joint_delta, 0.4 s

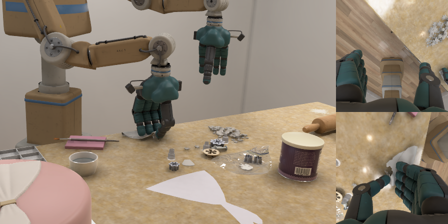R joints 28 23 76 24 -104 -132, 547 -357 28, -2 3 -100, -71 71 3, 14, tips 0 -19 178, 43 21 183, 14 21 183, -14 21 183, -43 21 183. L joints 71 -7 30 8 -96 114, 664 -9 156, 0 0 -100, 0 -100 0, 156, tips 0 97 180, 43 -93 183, 14 -93 183, -14 -93 183, -43 -93 183. Torso joints 691. Camera 815 -1515 456, -19 94 -30, 97 22 6

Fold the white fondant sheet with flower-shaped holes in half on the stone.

R497500501508494502524t500484503i500510501m500510501r500510501l500509501 L499500501500499500500
